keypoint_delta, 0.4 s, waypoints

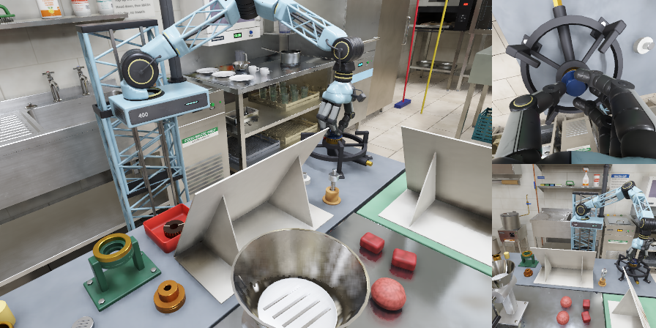R 309 464 1099, -7 100 -4, -88 -8 -47, 42, tips 0 -26 175, 30 9 172, 0 40 180, -30 9 173. Camera 587, -2 48 88, 100 5 0

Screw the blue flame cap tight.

R465441507544491498536505473t500493501i500522505m500503498r500521504
